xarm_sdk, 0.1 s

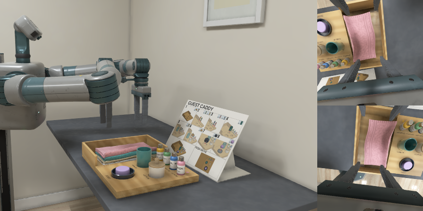R 439 -119 984, 1 0 -100, 35 -94 0, 77. L 602 -55 984, 1 0 -100, -35 94 0, 77. Base. Camera 507 -1502 1324, 12 98 -18, 99 -12 3
right.set_servo_cartesian([438.9, -118.6, 983.8, 179.7, -0.3, 20.5])
right.set_gripper_position(509)
left.set_servo_cartesian([602.5, -55.5, 984.3, -179.8, 0.5, -159.3])
left.set_gripper_position(509)
base.move(0.0, 0.0, 0.0)

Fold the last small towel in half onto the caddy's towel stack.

right.set_servo_cartesian([422.5, -79.0, 1000.2, 180.1, -0.2, 20.5])
right.set_gripper_position(542)
left.set_servo_cartesian([586.4, -16.0, 1000.7, -180.3, 0.0, -159.3])
left.set_gripper_position(542)
